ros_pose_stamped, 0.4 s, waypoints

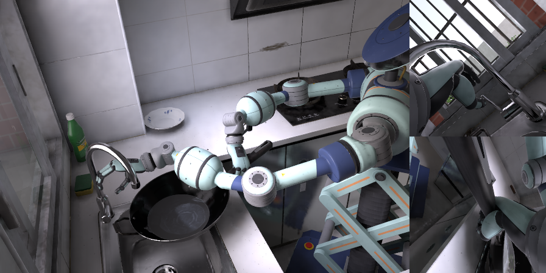R 471 283 61, 26 17 -95, -78 61 -11, 0, tips 18 56 102, 21 37 71, 6 36 81, -11 38 96. L 785 578 168, 39 56 -73, -62 -43 -66, 44, tips 15 -18 124, 21 -76 125, 4 -77 125, -13 -76 122. Camera 30 1192 939, 43 -71 -56, -88 -47 -9
right_pose: {position: {x: 0.4710, y: 0.2827, z: 0.0610}, orientation: {x: -0.441, y: 0.884, z: 0.017, w: 0.157}}
right_gripper: {position: 0.0000}
right_thumb: {thumb_x: 0.0176, thumb_y: 0.0555, thumb_z: 0.1017}
right_index: {index_x: 0.0207, index_y: 0.0371, index_z: 0.0712}
right_middle: {middle_x: 0.0058, middle_y: 0.0363, middle_z: 0.0808}
right_ring: {ring_x: -0.0106, ring_y: 0.0384, ring_z: 0.0963}
left_pose: {position: {x: 0.7845, y: 0.5777, z: 0.1677}, orientation: {x: -0.843, y: 0.394, z: -0.064, w: 0.360}}
left_gripper: {position: 0.0440}
left_thumb: {thumb_x: 0.0150, thumb_y: -0.0177, thumb_z: 0.1241}
left_index: {index_x: 0.0212, index_y: -0.0765, index_z: 0.1254}
left_middle: {middle_x: 0.0039, middle_y: -0.0768, middle_z: 0.1253}
left_ring: {ring_x: -0.0125, ring_y: -0.0756, ring_z: 0.1219}

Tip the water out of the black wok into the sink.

right_pose: {position: {x: 0.4727, y: 0.2858, z: 0.0675}, orientation: {x: -0.433, y: 0.876, z: 0.049, w: 0.206}}
right_thumb: {thumb_x: 0.0163, thumb_y: 0.0622, thumb_z: 0.0973}
right_index: {index_x: 0.0201, index_y: 0.0377, index_z: 0.0674}
right_middle: {middle_x: 0.0054, middle_y: 0.0355, middle_z: 0.0761}
right_ring: {ring_x: -0.0095, ring_y: 0.0335, ring_z: 0.0885}
left_pose: {position: {x: 0.7474, y: 0.5071, z: 0.1927}, orientation: {x: -0.850, y: 0.412, z: -0.072, w: 0.320}}
left_gripper: {position: 0.0439}
left_thumb: {thumb_x: 0.0150, thumb_y: -0.0168, thumb_z: 0.1240}
left_index: {index_x: 0.0212, index_y: -0.0763, index_z: 0.1254}
left_middle: {middle_x: 0.0039, middle_y: -0.0766, middle_z: 0.1253}
left_ring: {ring_x: -0.0125, ring_y: -0.0765, ring_z: 0.1218}
